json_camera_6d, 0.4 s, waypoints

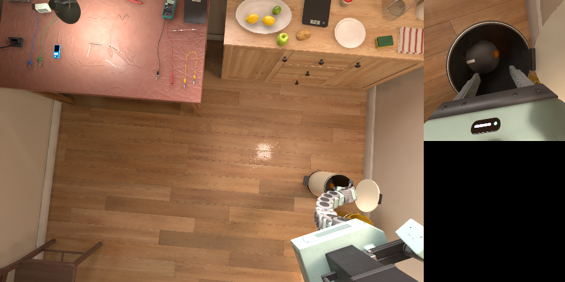R 1034 392 1854, 25 11 96, 95 19 -27, 79. Base. Camera 2251, 0 -6 -100
{"arm": {"position": [1.034, 0.392, 1.854], "rotation": [0.209, -0.976, 0.054, 0.945, 0.187, -0.268], "gripper": 0.079}, "base": [0.000, 0.000, 0.000]}

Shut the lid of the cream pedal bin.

{"arm": {"position": [1.064, 0.393, 1.762], "rotation": [0.215, -0.975, 0.055, 0.943, 0.192, -0.272], "gripper": 0.076}, "base": [0.000, 0.000, 0.000]}
